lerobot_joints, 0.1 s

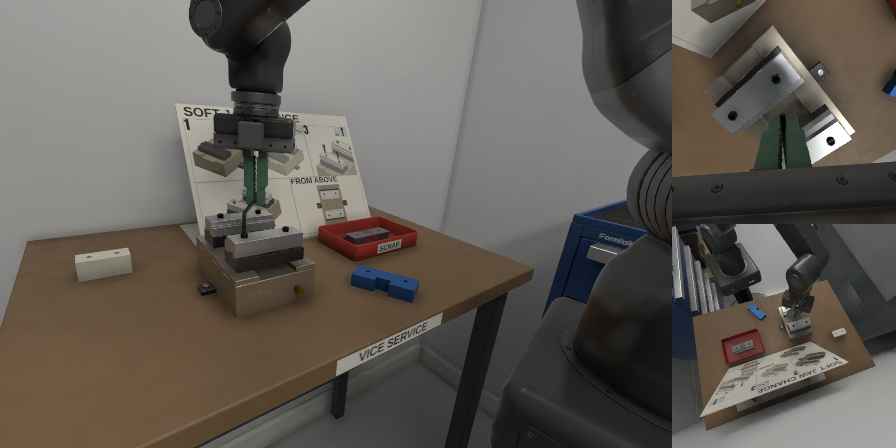R joints -21 39 84 0 57 67, 559 121 136, 0 0 -100, -73 -69 0, 4. Torso joints 498. Camera 133 419 265, 62 -72 -31, -74 -67 7
{"j1.pos": -20.9, "j2.pos": 38.7, "j3.pos": 83.7, "j4.pos": 0.2, "j5.pos": 57.4, "j6.pos": 67.2, "grip.pos": 3, "t1.pos": 497.9}

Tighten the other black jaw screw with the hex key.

{"j1.pos": -20.4, "j2.pos": 36.8, "j3.pos": 87.1, "j4.pos": 0.0, "j5.pos": 56.1, "j6.pos": 81.4, "grip.pos": 0, "t1.pos": 497.8}
